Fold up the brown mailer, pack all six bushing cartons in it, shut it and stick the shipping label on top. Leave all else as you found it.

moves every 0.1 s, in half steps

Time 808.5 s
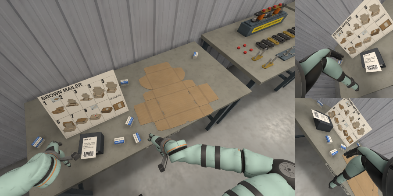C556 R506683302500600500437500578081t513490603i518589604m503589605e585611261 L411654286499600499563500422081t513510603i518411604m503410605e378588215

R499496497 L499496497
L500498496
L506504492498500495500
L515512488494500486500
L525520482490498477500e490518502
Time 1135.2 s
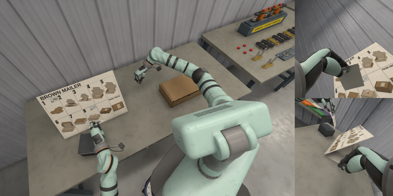C556 R482686406493597476405486471000t511541602i518537604m503539604e569656391 L433670326471553580543582461000t512466603i516459605m504455604e462704218

R499496497
hold
hold
L501498498
hold
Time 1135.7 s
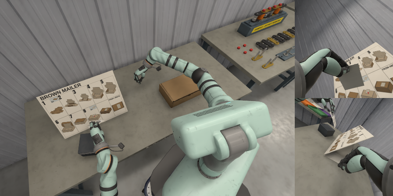C556 R481686406493597476405486471000t511541602i518537604m503539604e569656391 L433670326471553580542582461000t512466603i516459605m504455604e462704218

B499497499
B496488494
B492475487
B487463482
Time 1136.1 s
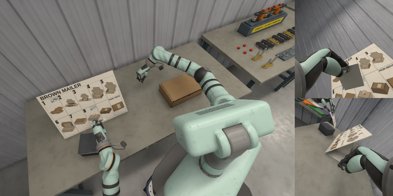C556 R488686409494597477405487473000t511541602i518537604m503539604e577656393 L438670330473553581542582461000t512466603i516459605m504455604e466704223

B484454477
B482447474
B481444472
B481445472
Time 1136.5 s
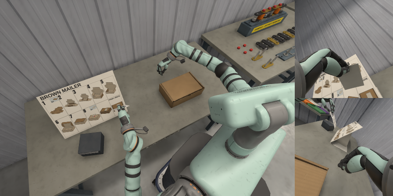C556 R523686426491597477403486480000t511541602i518537604m503539604e608656402 L466670351479553582538582457000t512466603i516459605m504455604e485704241

B482449475
B484456478
B488466483
R494496495 B493478489
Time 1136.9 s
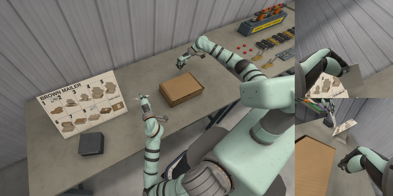C556 R553686437489597477402486487000t511541602i518537604m503539604e635656407 L492669366484553583535582455000t512466603i516459605m504455604e502704254

B497490495
B498491495
B497481490
B496468484
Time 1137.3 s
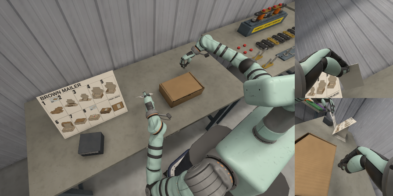C556 R557686439490597478402487488000t511541602i518537604m503539604e644656409 L495671369486553584535582454000t512466603i516459605m504455604e507704260

B494456478
B491447473
Lt504488496 B490443471
B491442471
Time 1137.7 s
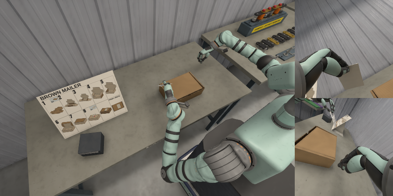C556 R594687454487597478401486497000t511541602i518537604m503539604e674656416 L526670390493553585530582451000t512466603i516459605m504455604e525704278

B492445472
B492452475
B494461480
B496472486
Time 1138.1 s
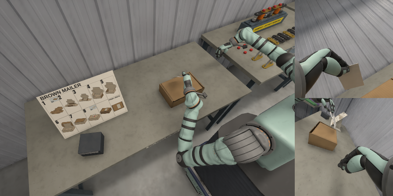C556 R626687464485597479401486504000t511541602i518537604m503539604e702656420 L554670405499553585527582449000t512466604i516459605m504455605e544704293

B498486493
hold
hold
hold
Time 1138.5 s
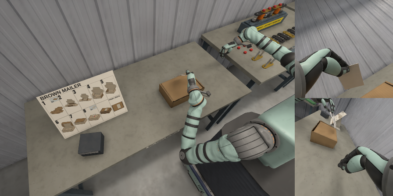C556 R630686465485597480401486506000t511541602i518537604m503539604e707656421 L557670407501553585527582449000t512466604i516459605m504455605e547704296

hold
hold
hold
hold
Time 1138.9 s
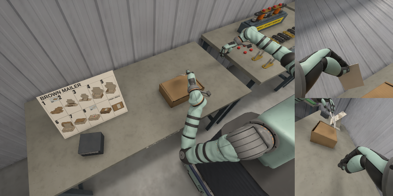C556 R631686465485597480401486506000t511541602i518537604m503539604e707656421 L558670407500553585526582449000t512466604i516459605m504455605e547704296

hold
R473498483 L497504496
R445500467 L500510496
R426498457 L498512495
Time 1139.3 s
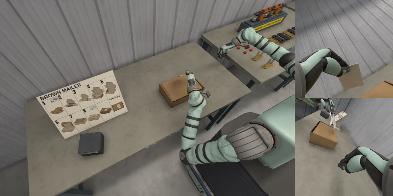C556 R627687463485597480401486506000t511541602i518537604m503539604e705657421 L557671407500553585526582449000t512466604i516459605m504455605e548704295

R414494453 L497512494
R407496449 L497512494
R403498448 L498514495
R402500445 L500512496
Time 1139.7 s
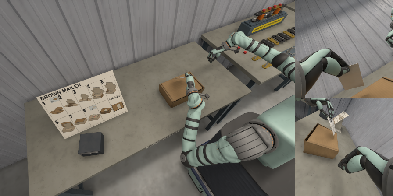C556 R604687451486597480401487506000t511541602i518537604m503539604e694659422 L557675406500553585526582449000t512466604i516459605m504455605e549705293

R404496441 L500512496
R402496442 L499512497
R400498446502500501500 L499512497
R407498449 L499512497
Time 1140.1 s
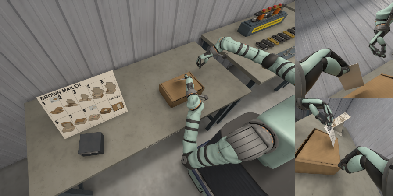C556 R582687439486597480401487505000t511541602i518537604m503539604e678659421 L557678406500553585526582449000t512466604i516459605m504455605e551706291

R417496455 L498512495501498498500
R431496460 L498512495
R446496465 L500512496
R472496481
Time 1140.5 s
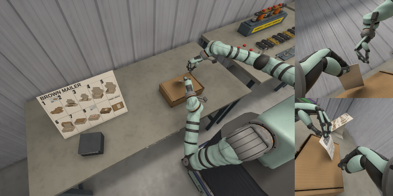C556 R566687430486597480401487505000t511541602i518537604m503539604e664657418 L556682405500552585528582450000t512466604i516459605m504455604e553707289

hold
R503498499500500500500
hold
hold
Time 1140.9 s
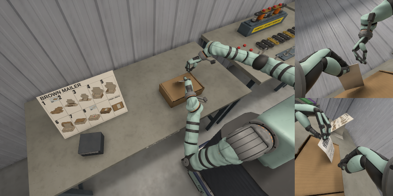C556 R565687430486597480401487505000t511541602i518537604m503539604e663657418 L556682405500552585528582450000t512466604i516459605m504455604e553707289

hold
hold
L503496499
R505496498 L504496500
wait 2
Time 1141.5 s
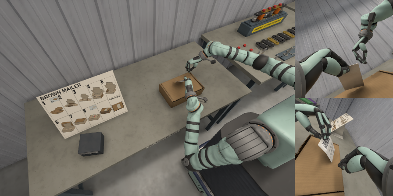C556 R565687430486597480401487505000t511541602i518537604m503539604e663657418 L556682405500553585528582449000t512466604i516459605m504455604e553707289

hold
L507492508
L510490519502500501500
L510496523
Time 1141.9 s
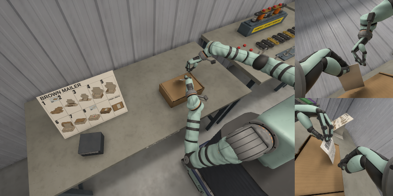C556 R565687430486597480401487505000t511541602i518537604m503539604e663657418 L557681408500552585527582450000t512466604i516459605m504455604e554707292

R501498498 L508506520
R491500491 L506516505
R479504484 L506524489
R473508483 L502528479
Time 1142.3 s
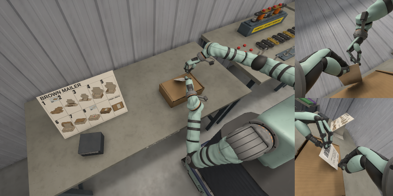C556 R562688428486597480401487505000t511541602i518537604m503539604e661657417 L558686409500552585527582450000t512466604i516459605m504455604e557709292

R471510483 L499530475
R469510482 L500532478
R469510482 L501534480
R473510483 L501530485
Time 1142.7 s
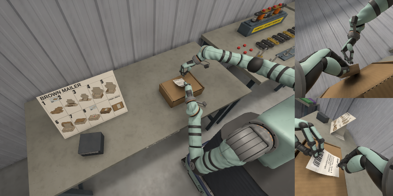C556 R555691425486597480401487505000t511541602i518537604m503539604e654658414 L558693405500552585527582450000t512466604i516459605m504456604e562710285

R477508484 L502524488
R482506486 L503516490
R486508488 L503508495
R495520493 L501504498
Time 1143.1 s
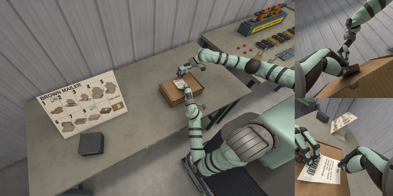C556 R550694422486597480401487505000t511541602i518537604m503539604e649658411 L558697403500552586527582450000t512466604i516459605m504456604e564711282

R502532496
R503532499
R504526497
R502516496
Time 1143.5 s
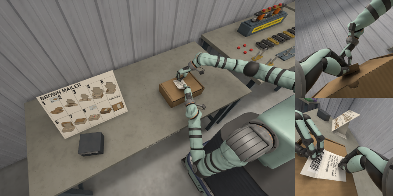C556 R550701421486597480401487505000t511541602i518537604m503539604e649662409 L558697403500552585527582450000t512466604i516459605m504456604e564711282

R503510499
hold
R503504499500500500500
Lt504487494
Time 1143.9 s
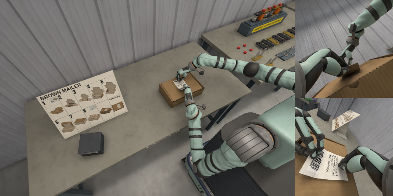C556 R550702421485597480401486505000t511541602i518537604m503538603e649662408 L558697403500552586527582450000t512466604i516459605m504456604e564711282

R504504500
Lt503490496i501509496m500501499
Lt501497499i500503499m500501500
Lt500501500i500499500m500499500
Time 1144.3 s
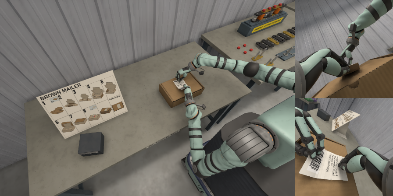C556 R550702421485597480401486505000t511541602i518537604m503538603e649662409 L558697403500552586527582450000t513467603i517458605m504456605e564711282

L503496499t499501500m500499500
Lt500502500i500498500m500498500
Lt500503500i500497500m500497500
Lt500506500i499492499m500494500
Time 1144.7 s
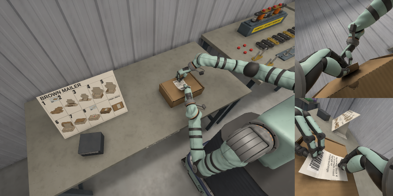C556 R550702421485597480401486505000t511541602i518537604m503538603e649662409 L558697403500552586527582450002t512469604i516456605m504453604e564711282

Lt501514500i500485500m500488500
Lt501516501m500489501
Lt502515501i501491501
Lt502511500
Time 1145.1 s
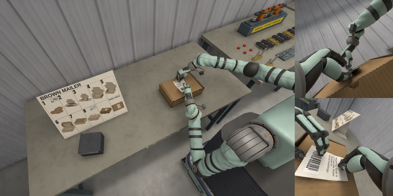C556 R550702421486597480401486505000t511541602i518537604m503538602e649662409 L558697403500552586527582450029t512484604i517442605m504442605e564711282

Lt502507500i501499500
Lt501502500i501499500
Rt506525484 Lt501499500
Lt500498500
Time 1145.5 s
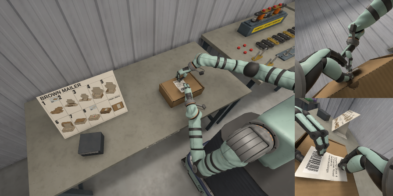C556 R550702421485597480401486505000t511541602i518537604m503538603e649662409 L558697403500552586527582450033t513487604i517441605m504442605e564711282

Lt500496500
L501498498t499495500
L506500488t499495500
L511500474
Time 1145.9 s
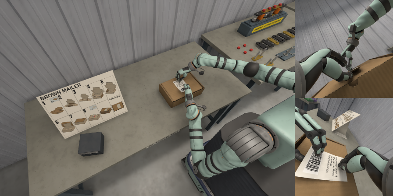C556 R550702421485597480401486505000t511541602i518537604m503538603e649662409 L559698401500552585527582450028t513482604i518441605m504442605e565711281

L517496464
R503502499 L514490455
R504490497 L494476447
R508478493 L470464444
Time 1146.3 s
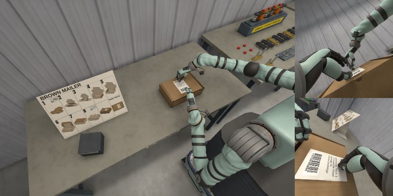C556 R550701421486597480401486505000t511541602i518537604m503539603e649662409 L559694390500552585527582450027t513481604i518441605m504442605e566709271

R517476473e525496517 L446456443
R522486453e536504518 L430450444
R520506461 L422452451
R516520477 L415458456
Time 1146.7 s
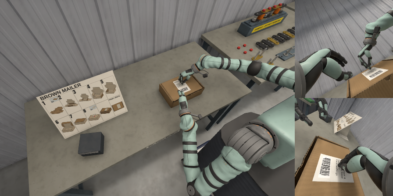C556 R554700414486597481401486505000t511541602i518537604m503539603e655663412 L543684378500552585527582450027t513481604i518441605m504442605e551698259

R510518489 L411466458
L416474461
R503490495 L449486476
R506476489 L484494492
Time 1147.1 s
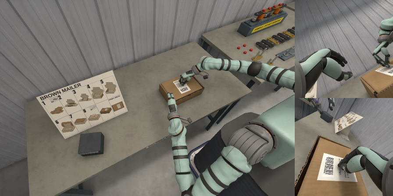C556 R555701413486597480401487505000t511541602i518537604m503539603e656664412 L529680372501552585527582450027t513481604i518441605m504442605e542686250

R517476473
R525488457
R522506462
R515520476
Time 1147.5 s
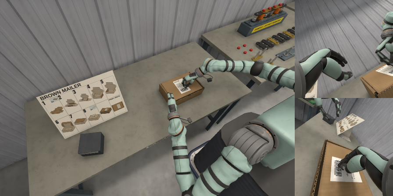C556 R559700405485597480401486505000t511541602i518537604m503539603e661665414 L528680372500552586527582450027t513481604i518441605m504442605e542686250

R507518490
R504510497
R503504499
R503502499
hold
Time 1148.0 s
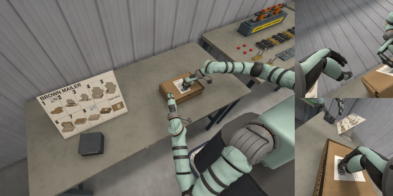C556 R559702404485597480401486505000t511541602i518537604m503539603e661667413 L528680372500552586527582450027t513481604i518441605m504442605e542686251

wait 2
R504504500
hold
R504506502
R504504502
R502492505
R497480514
R486482531
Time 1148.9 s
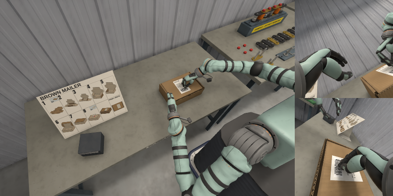C556 R558700407486597480401487505000t511541602i518537604m503539603e660666414 L528680372500552585527582450027t513481604i518441605m504442605e542686251

R479494541
R484506530
R494512515
R500510504
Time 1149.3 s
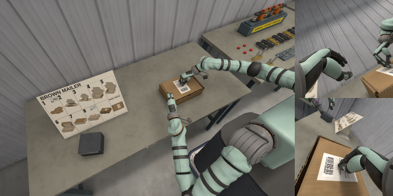C556 R554702413486597480401486505000t511541602i518537604m503538603e656665412 L528680372500552586527582450027t513481604i518441605m504442605e542686250

R504508502
R504508502
R503508504500500500500
hold
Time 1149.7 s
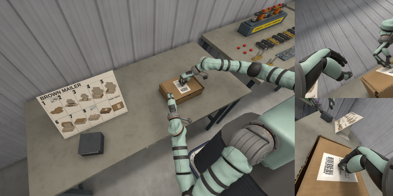C556 R554702413485597480401486505000t511541602i518537604m503538602e655665411 L528680371500552586527582450027t513481604i518441605m504442605e542686251

Rm501493497
R504504502t506524485 Lt500503500i500496500m500496500
R504492502t504512493i499493496m500502501 L504490502t500509500i500491500m500490500
R504476500t501486502i501515502m499517503 L503484499t500514500i500486500m500485500
R505454498t500466503i501534502m499533503 Lt500512500i500488500
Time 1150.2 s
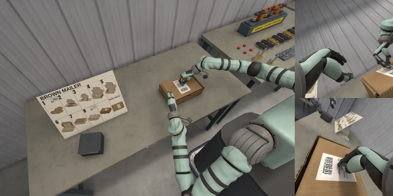C556 R554700413486597480401486505000t512541601i520539604m503542604e656664412 L528679372500552585527582450042t512487604i518434605m504433605e542686251

R512440499t501466504i499533502m499529502 L505492496t500508500
R532436503t500472501i499524500m501518500
R554438508i498511499m501510499
R575456516t500494499
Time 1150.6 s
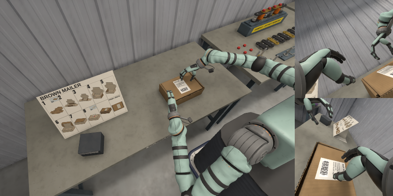C556 R560687414485597481401486505052t513507604i519572606m503570605e662658417 L528678371500552586527582450056t512495604i518426605m504426605e542685250

R590478522t500497500
R596486518i499501500
R599488518
R595490518
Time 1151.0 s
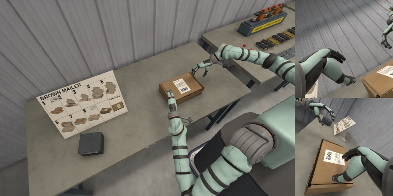C556 R581684419485597481401486505058t513504604i518574606m504574605e682658422 L528678372500552586527582450057t512496604i518426605m504426605e542685250

R587492516 L503498499
R574494514
R560494511
R534496504
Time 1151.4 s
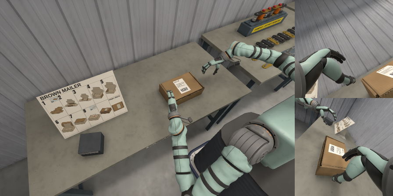C556 R595682422485597481401486505058t513504604i518574606m504574605e697657422 L529679372500552585527582450057t512496604i518426605m504426605e542685250

R512498499
R503498499
hold
hold
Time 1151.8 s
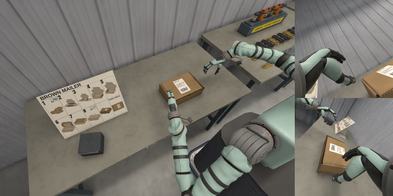C556 R598682422485597480401486505058t513504604i518574606m504574605e698657422 L529679372500552585527582450057t512496604i518426605m504426605e542685250

hold
hold
hold
hold
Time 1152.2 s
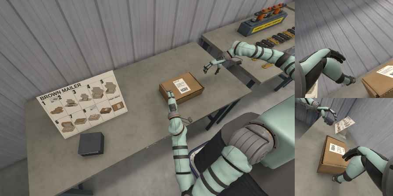C556 R598682422486597480401486505058t513504604i518574606m504574605e698657422 L529679372500552585527582450057t512496604i518426605m504426605e542685250

hold
hold
hold
hold
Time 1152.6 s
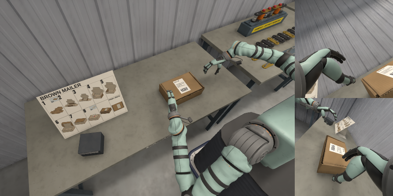C556 R598682422486597480401486505058t513504604i518574606m504574605e698657422 L529679372500552585527582450057t512496604i518426605m504426605e542685250

done
